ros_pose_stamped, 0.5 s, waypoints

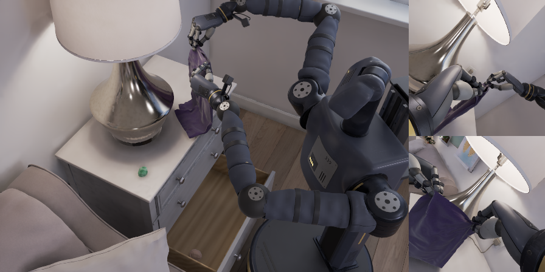R 355 -572 1050, 44 5 -90, 89 11 44, 0, tips 18 42 124, 25 52 126, 6 46 124, -10 43 56, -22 42 51. L 356 -438 1059, -43 -90 -10, -89 44 -9, 0, tips 14 -41 126, 25 -48 125, 6 -51 127, -10 -43 56, -22 -42 51. Camera 692 661 2007, -19 -63 -75, -96 28 1
right_pose: {position: {x: 0.3553, y: -0.5716, z: 1.0499}, orientation: {x: 0.647, y: 0.728, z: 0.169, w: 0.149}}
right_gripper: {position: 0.0000}
right_thumb: {thumb_x: 0.0175, thumb_y: 0.0423, thumb_z: 0.1236}
right_index: {index_x: 0.0254, index_y: 0.0519, index_z: 0.1262}
right_middle: {middle_x: 0.0056, middle_y: 0.0459, middle_z: 0.1238}
right_ring: {ring_x: -0.0099, ring_y: 0.0430, ring_z: 0.0559}
right_little: {little_x: -0.0220, little_y: 0.0420, little_z: 0.0510}
left_pose: {position: {x: 0.3558, y: -0.4381, z: 1.0594}, orientation: {x: 0.367, y: -0.644, z: 0.382, w: 0.552}}
left_gripper: {position: 0.0000}
left_thumb: {thumb_x: 0.0139, thumb_y: -0.0405, thumb_z: 0.1259}
left_index: {index_x: 0.0252, index_y: -0.0478, index_z: 0.1249}
left_middle: {middle_x: 0.0062, middle_y: -0.0508, middle_z: 0.1270}
left_ring: {ring_x: -0.0101, ring_y: -0.0426, ring_z: 0.0556}
left_little: {little_x: -0.0219, little_y: -0.0418, little_z: 0.0509}

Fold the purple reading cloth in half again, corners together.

right_pose: {position: {x: 0.3716, y: -0.5712, z: 1.0544}, orientation: {x: 0.644, y: 0.726, z: 0.179, w: 0.160}}
right_thumb: {thumb_x: 0.0196, thumb_y: 0.0721, thumb_z: 0.1077}
right_index: {index_x: 0.0179, index_y: 0.0328, index_z: 0.1176}
right_middle: {middle_x: 0.0046, middle_y: 0.0337, middle_z: 0.1160}
right_ring: {ring_x: -0.0100, ring_y: 0.0431, ring_z: 0.0555}
right_little: {little_x: -0.0216, little_y: 0.0420, little_z: 0.0511}
left_pose: {position: {x: 0.3723, y: -0.4377, z: 1.0614}, orientation: {x: 0.368, y: -0.640, z: 0.386, w: 0.553}}
left_thumb: {thumb_x: 0.0198, thumb_y: -0.0804, thumb_z: 0.1063}
left_index: {index_x: 0.0177, index_y: -0.0312, index_z: 0.1164}
left_middle: {middle_x: 0.0040, middle_y: -0.0300, middle_z: 0.1141}
left_ring: {ring_x: -0.0106, ring_y: -0.0421, ring_z: 0.0557}
left_little: {little_x: -0.0213, little_y: -0.0410, little_z: 0.0513}
